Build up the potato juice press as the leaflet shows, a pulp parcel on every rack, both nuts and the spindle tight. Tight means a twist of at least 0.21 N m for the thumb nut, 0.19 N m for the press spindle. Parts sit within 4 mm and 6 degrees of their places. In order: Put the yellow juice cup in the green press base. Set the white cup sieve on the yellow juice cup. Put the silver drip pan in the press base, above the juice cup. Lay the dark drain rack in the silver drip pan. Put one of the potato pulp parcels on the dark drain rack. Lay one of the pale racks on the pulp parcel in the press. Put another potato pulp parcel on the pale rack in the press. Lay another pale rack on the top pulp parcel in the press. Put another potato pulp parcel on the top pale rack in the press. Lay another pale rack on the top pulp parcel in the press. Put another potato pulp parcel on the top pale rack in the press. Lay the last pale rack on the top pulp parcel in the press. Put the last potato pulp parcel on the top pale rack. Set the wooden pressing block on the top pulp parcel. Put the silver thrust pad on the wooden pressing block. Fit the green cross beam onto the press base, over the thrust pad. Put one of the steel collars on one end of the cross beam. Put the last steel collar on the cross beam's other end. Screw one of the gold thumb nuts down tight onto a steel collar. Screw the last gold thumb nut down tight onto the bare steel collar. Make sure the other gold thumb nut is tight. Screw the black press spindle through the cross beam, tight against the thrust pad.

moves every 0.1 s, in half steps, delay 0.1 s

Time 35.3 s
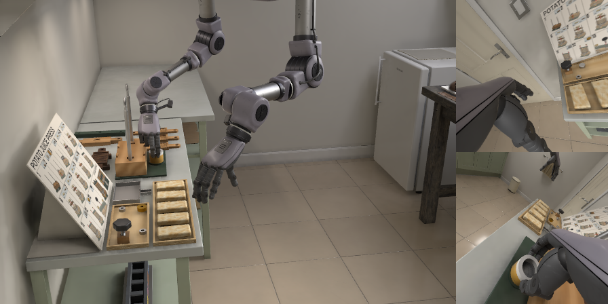C522 R433675691500600500514500401043t515517624i523576625m505575626r488543556l472540551e484587756 L492645550500600500579500561096t515512623i526395624m505394625r484396622l460398603e557590630

Lr505561457l512560485
Lr502539448l510551457
Lr500512463l504524456
Lr500502488l500504475
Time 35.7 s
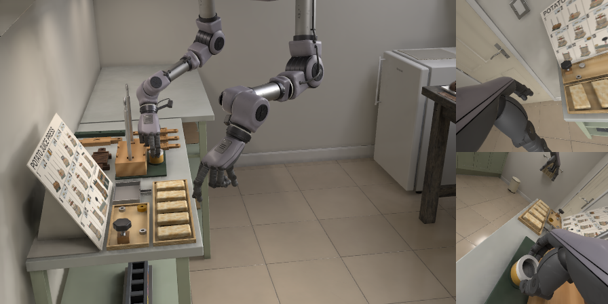C522 R433675691500600500514500401043t515518624i523576625m505575626r488543556l472540551e484587756 L492645550500600500579500561096t515512623i526395624m505394625r489460575l473463576e557590630

Lr500500495l500499491
Rt502517497i499491498m500492498 L500504503t500499501i500501501m500502500l500499496
Rt501506499i500497499m500497499 L491526514500504500500t500495501i500505501m500505500
Rt500499500i500501500m500501500 L480550530500510500500m500505500
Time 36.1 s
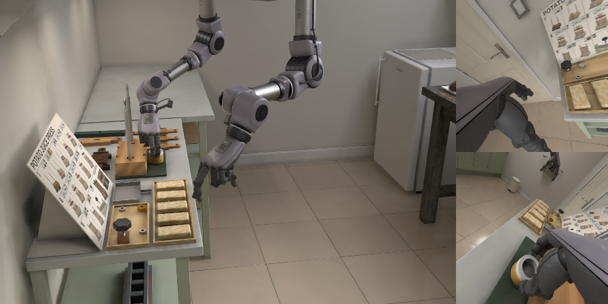C522 R433675691500600500514500401043t515517624i523576625m505575626r488543556l472540551e484587756 L492646550500600500579500561096t515511623i526396625m505395625r489460567l473462560e557590630

L471570542500514500500t500492502m500502500r500500499l500500499
Ri500501500m500501500 L471574544500514500500t500499500i501495498m500501500
Rt500499500i500501500m500501500 L476564538500512500500
Rt500497500i500503500m500503500 L480546527498508501500t500502500
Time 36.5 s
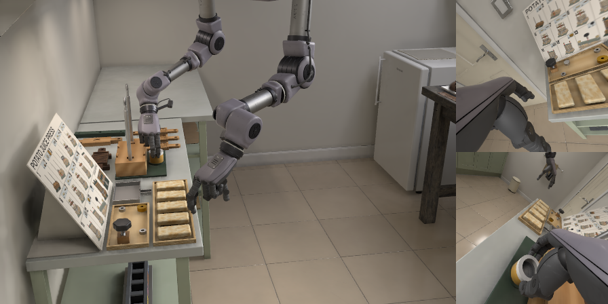C522 R433675691499600500514500401047t515515624i523578625m505577626r488543556l472540551e484587756 L486660558500600500585500553090t515505624i525402627m505399625r489460566l473462559e551590634

Rt500494500i501506500m500507500r500499503l500499502 L490524513t500501500r500500501l500500501
R499494498t500499500i500502500m500503500r500499505l500499504
R499472498t500498500i500503500m500503500r500499505l500499504
R504450499r500499506l500499505
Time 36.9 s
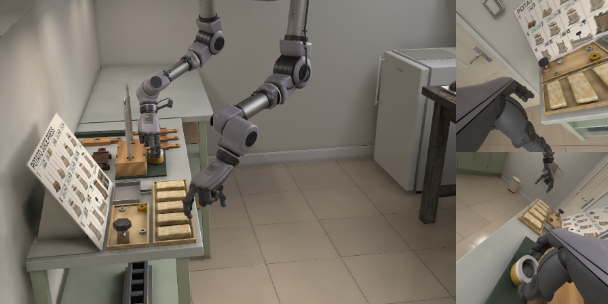C522 R433674691500600500513500401055t515512624i524582625m505582626r488541559l473539554e484587756 L484664561500600499586500551091t515507624i525401626m505399625r489460566l473462560e548590635

R527448502t500495500i500505500m500505500r500499505l500499504 L501500502
R550460503t500494500i501506500m500506500r500499504l500499503
R557480502i500504500l500499502
R547492502
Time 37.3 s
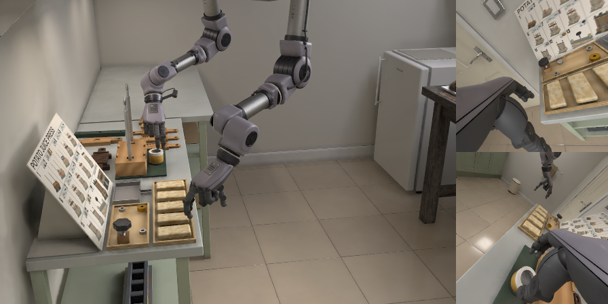C522 R440665692499600500514500401066t515507624i524588625m505587626r489540565l473538559e490585760 L484664561500600500586500551092t515507624i525401626m505399625r489460566l473462560e549590635

R524500502
hold
R500500500
hold
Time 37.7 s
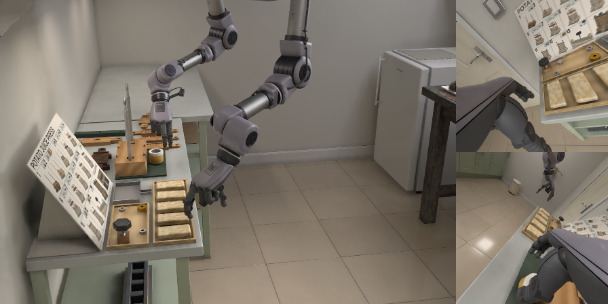C522 R444664692499600500513500401068t515505624i524588625m505588626r489540566l473537559e496583761 L484664561500600499586500551092t515507624i525401626m505399625r489460566l473462560e549590635

B500499499
B498492492
B495480478
B492466461
B488454447
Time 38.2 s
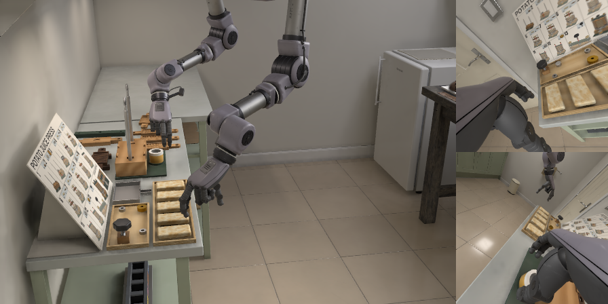C522 R443664696500600500511500401068t515505624i524588625m505588626r489540566l473537559e496584764 L480664564500600499587500549092t515507624i525401626m505399625r489460566l473462560e545590637

B486446438
B484440432
R500500503 B484440431
B484443434
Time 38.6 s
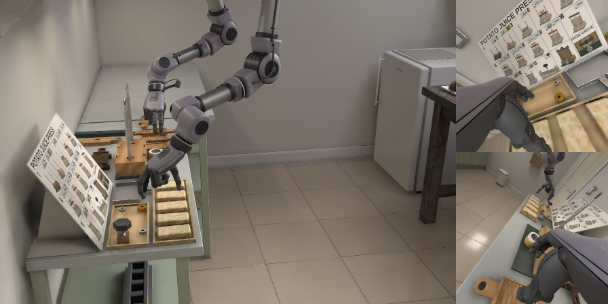C522 R433664730500600500494500400068t515505624i524588625m505588626r489540566l473537559e497583787 L446664594500600500594500533092t515507624i525401626m505399625r489460566l473462560e524590654

B486450442
B489459453
B493472467
B497486484
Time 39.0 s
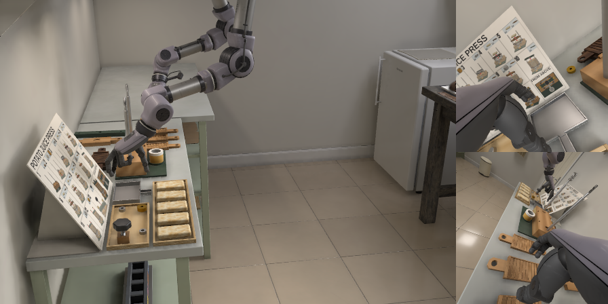C522 R429664766500600500477500403068t515505624i524588625m505588626r489540566l473537559e503583810 L419664629500600500599500517092t515507624i525401626m505399625r489460566l473462560e506590675

hold
hold
hold
hold
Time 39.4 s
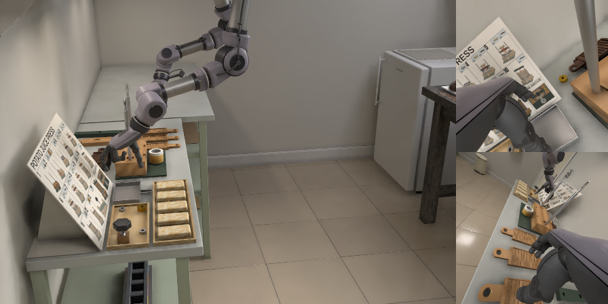C522 R430664771500600500474500403068t515505624i524588625m505588626r489540566l473537559e504584814 L416664634500600499599500514092t515507624i525401626m505399625r489460566l473462560e504590678

hold
hold
L503522500t500499500m500501500
L506546501i500499499
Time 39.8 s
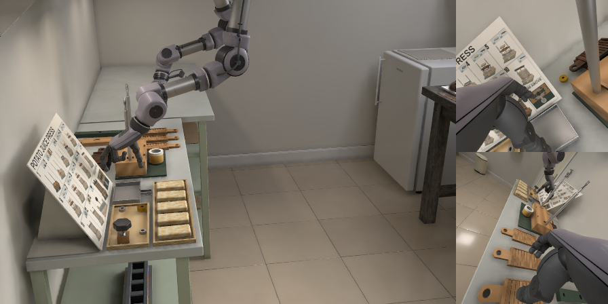C522 R430664771500600500474500403068t515505624i524588625m505588626r489540566l473537559e504584814 L416664634500600500599500514092t515507624i525401626m505399625r489460566l473462560e504590678

L506558501t500496501i500496499m500502500r500500499l500500499
L503554500500502500500t500492501i500498499m500504500r500500498l500500498
L501548502t500501500i500497499m500501500r500500499l500500499
L500542500i500500499m500499500r500500501l500500501
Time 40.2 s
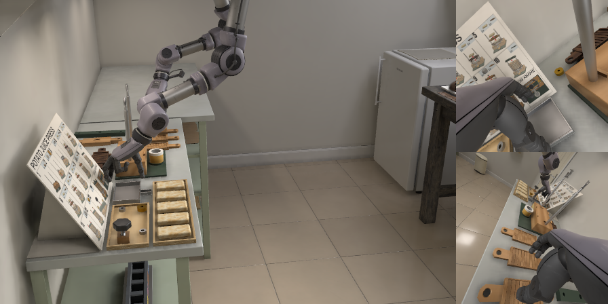C522 R430664771500600500474500403068t515505624i524588625m505588626r489540566l473537559e504584814 L416675635500600500599500513087t515503625i525400626m505401625r489460565l473462559e500590676

L500534500r500500501l500500501
L500524500t500499500m500502500
L500516500t500495500i500503500m500506500
L497508500t500491500i499506500m500509500
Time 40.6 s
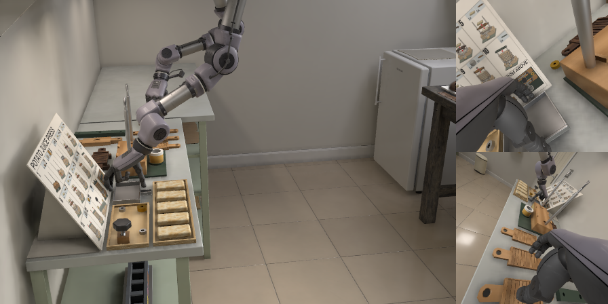C522 R429664771500600500474500403068t515505624i524588625m505588626r489540566l473537559e504584814 L417682635500600500599500513089t515506625i525401625m505401625r489460566l473462559e495588674

Lt500491500i499509500m500500501
Lt500502500i500504500m500498500
Lt500493501i500502501m500504500
Lt501479501i499508501m500512499r500500497l500500498
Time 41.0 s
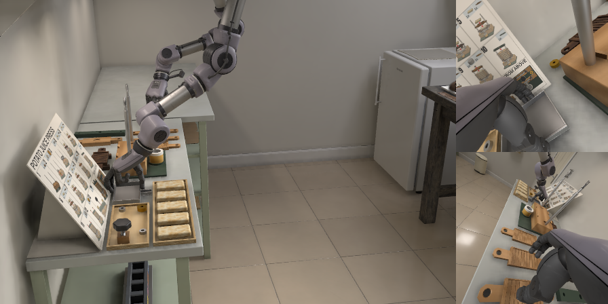C522 R430664771500600500474500403068t515505624i524588625m505588626r489540566l473537559e504584814 L416683635499600500599501513082t515503624i525406625m505405626r489460566l473462559e494588674

R497496500 L500496500t502466499i499514501m500516498
R484474495500506500500 L500472500t502465498i499516501m500517498r500500497l500500497
R469446488500514500500 L503442500m500518498r500500497
R458426484500518500500 L521424504500496500500l500500498
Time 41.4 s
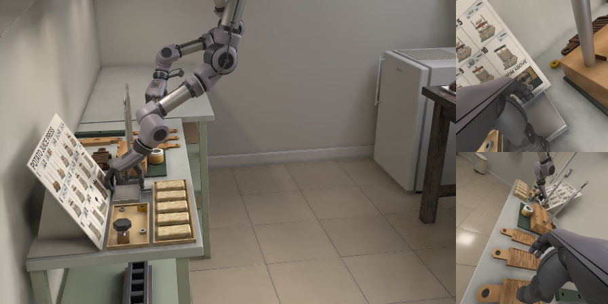C522 R428662771500600501472500404068t515505624i524588625m505588626r489540566l473537559e504584814 L416681635500600500599500513079t515500625i525406626m505406625r489460563l473462557e495588675

R451416482500520500500 L546426508502492499500i499517500r500500497l500500498
R447410482500522500500 L572442513502490499500r500499497l500500498
R448412481500522500500 L586462515500488500500
R448412481500520500500 L596474518500486500500t502466498r500499498l500499498
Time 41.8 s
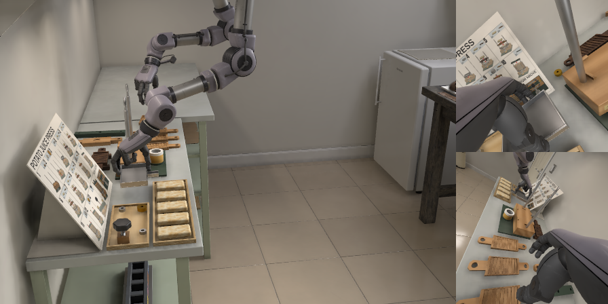C522 R418645767500600500459500409068t515505624i524588625m505588626r489540566l473537559e502585811 L425667636500600500598500518079t515500625i525406626m505406625r489459559l473462554e512592681

R447410480500520500500 L600476520500484500500
R447410480500522500500 L597474520500486500500i499516501r500499498l500499498
R447412480500522500500 L596474518500486500500
R448414481500520500500 L595476516502486499500
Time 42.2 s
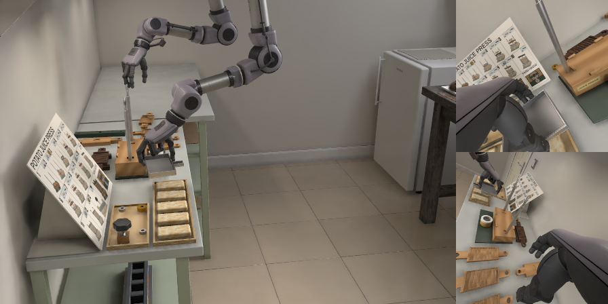C522 R408626763500600500445500416068t515505624i524588625m505588626r489540566l473537559e496588804 L445661641500600500596500528079t515500625i525406625m505406625r488458557l473461552e534590687

R450414483500520500500 L592478519502486499500r500499499l500499499
R460432487500516500500 L571482514500490500500
R470450490500512500500 L553486510500492500500
R484476495 L525492504
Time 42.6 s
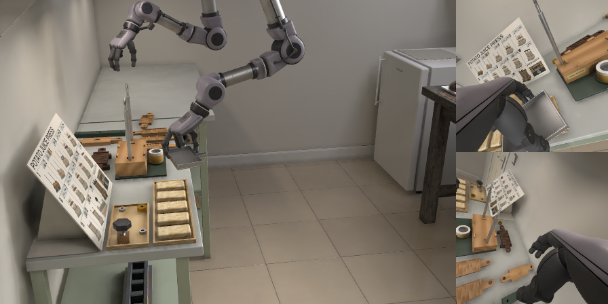C522 R398609759500600499434500425068t515505624i524588625m505588626r489540566l473537559e484591794 L463656644500600500593500537079t515500625i525406626m505406625r488457555l472460551e553584691

L508498501
hold
R500500500
hold
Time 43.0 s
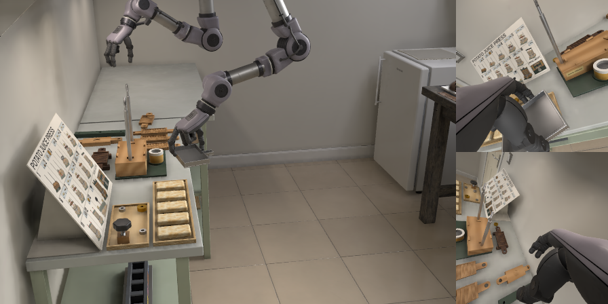C522 R396606759500600500432500426068t515505624i524588625m505588626r489540566l473537559e481592792 L467655645500600500592500538079t515500625i525406626m505406625r488457555l472460551e556582692

hold
R500500497
L500500497
R500500497
hold
